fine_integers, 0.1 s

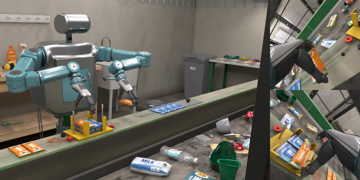R 436 -166 128, 2 -9 -100, 100 0 2, 96, tips 15 -26 115, 21 120 115, 4 120 117. L 435 140 113, 2 8 -100, -100 0 -2, 96, tips 15 19 119, 21 -112 120, 4 -112 122. Base. Camera 1644 -1040 593, -68 70 -23, 71 70 3
43559,-16644,12771,21700,21654,-789,9600,1528,-2649,11488,2140,11958,11534,381,12035,11672,43471,14030,11251,-21662,21753,734,9600,1482,1858,11913,2114,-11193,12034,395,-11165,12224,0,0,0

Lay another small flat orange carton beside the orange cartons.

43577,-15183,9690,21678,21688,-819,9600,1457,-2631,11512,2128,12014,11550,384,12037,11666,43434,20127,8917,-21666,21726,778,9600,1425,1528,12008,2098,-10730,12211,394,-10815,12303,-12,8,0
